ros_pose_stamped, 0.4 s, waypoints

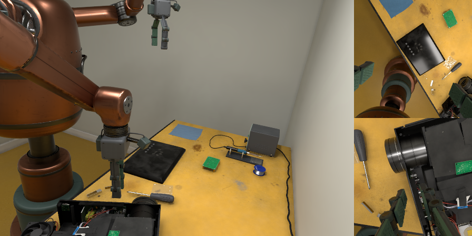R 274 -457 163, 0 0 -100, -33 -94 0, 29. L 509 -34 529, 0 0 -100, 0 -100 0, 138. Camera 221 -1013 617, 35 86 -38, 93 -35 7
right_pose: {position: {x: 0.2742, y: -0.4567, z: 0.1632}, orientation: {x: -0.986, y: 0.169, z: 0.001, w: 0.002}}
right_gripper: {position: 0.0288}
left_pose: {position: {x: 0.5091, y: -0.0337, z: 0.5291}, orientation: {x: -1.000, y: 0.000, z: 0.000, w: 0.000}}
left_gripper: {position: 0.1380}

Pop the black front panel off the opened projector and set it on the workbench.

right_pose: {position: {x: 0.2818, y: -0.4498, z: 0.1092}, orientation: {x: -0.986, y: 0.169, z: -0.003, w: -0.001}}
left_pose: {position: {x: 0.5091, y: -0.0337, z: 0.5292}, orientation: {x: -1.000, y: 0.000, z: 0.000, w: 0.000}}
